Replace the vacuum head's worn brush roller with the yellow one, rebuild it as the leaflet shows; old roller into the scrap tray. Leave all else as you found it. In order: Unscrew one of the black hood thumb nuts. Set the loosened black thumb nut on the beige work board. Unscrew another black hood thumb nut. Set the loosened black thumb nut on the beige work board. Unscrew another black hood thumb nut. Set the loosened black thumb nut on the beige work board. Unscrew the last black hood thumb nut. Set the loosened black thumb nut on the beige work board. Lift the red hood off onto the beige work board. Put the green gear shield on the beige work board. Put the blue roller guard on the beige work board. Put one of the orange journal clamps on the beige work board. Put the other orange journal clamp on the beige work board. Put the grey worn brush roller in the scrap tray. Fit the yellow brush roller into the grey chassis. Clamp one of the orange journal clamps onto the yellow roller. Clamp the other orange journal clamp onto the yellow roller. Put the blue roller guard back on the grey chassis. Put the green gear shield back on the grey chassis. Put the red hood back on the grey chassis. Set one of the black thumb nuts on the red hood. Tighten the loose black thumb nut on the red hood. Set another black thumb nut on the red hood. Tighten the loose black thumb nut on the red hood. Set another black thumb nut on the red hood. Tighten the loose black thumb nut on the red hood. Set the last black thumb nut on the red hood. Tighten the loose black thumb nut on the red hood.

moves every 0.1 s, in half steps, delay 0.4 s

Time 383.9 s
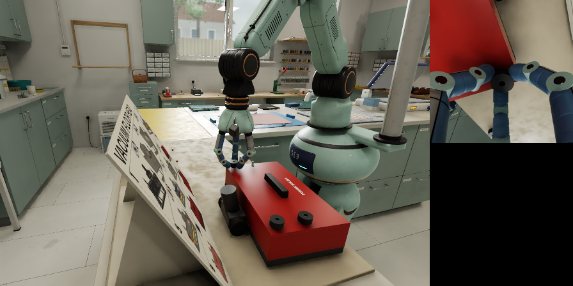C519 R513560392500600500445500584019t500483646i515509646m484508647e562440435

R496500502500610500500
R498500501501606502500
R498500501501566502500
R498500501500524500500t501511494i484491491m517494491
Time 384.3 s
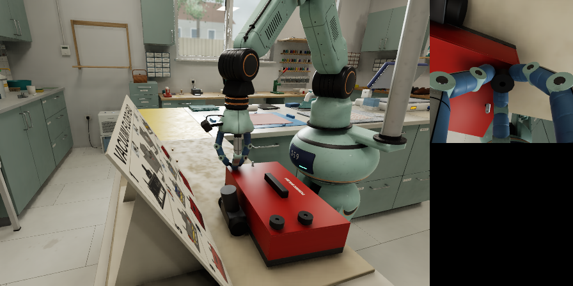C519 R512560392500600500513500599019t500483646i515509646m484509647e562440435

Rt501511495
R499500503500500500500
Rt501508497i487493494m513495494
R499496503t500503499i496498498m505498498
